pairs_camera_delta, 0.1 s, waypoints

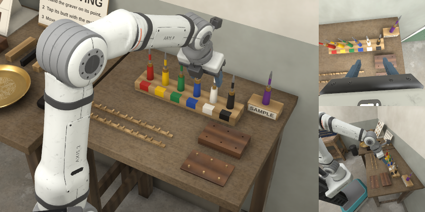R 126 -76 1312, 21 43 88, 87 33 -37, 65. Base. Camera 1039, -1 -74 -68

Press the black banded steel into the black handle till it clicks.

position x=-24 y=-12 z=-28 rotation rx=+7.3 ry=+2.7 rz=-2.9 grip=+5 | base forward=-1 left=+0 turn_left=+0.0
